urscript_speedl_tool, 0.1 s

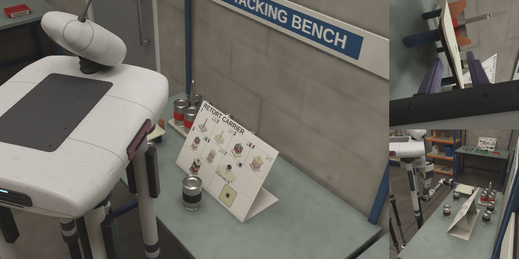R -356 1166 1517, 89 0 46, 0 -100 0, 40. Base. Camera 2040, 0 60 80, 100 0 0

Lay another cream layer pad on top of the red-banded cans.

speedl(in_tool([0.000, 0.000, 0.000, 0.00, 0.00, 0.00]), a=5)
rq_move(255)
set_base([0.000, 0.000, 0.00])
